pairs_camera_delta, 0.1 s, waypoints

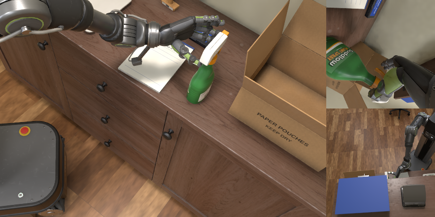R 112 -149 835, 79 59 -16, 60 -70 38, 79, tips 17 6 113, 25 100 110, 7 102 114, -16 123 97, -36 108 83. Camera 805, 10 -50 -86

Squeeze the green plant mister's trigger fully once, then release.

position x=+8 y=+7 z=-2 rotation rx=+0.9 ry=+0.0 rz=+0.3 grip=-1 thumb thumb_x=+0 thumb_y=+0 thumb_z=+0 ring ring_x=+0 ring_y=+0 ring_z=+0 little little_x=+0 little_y=+1 little_z=-1
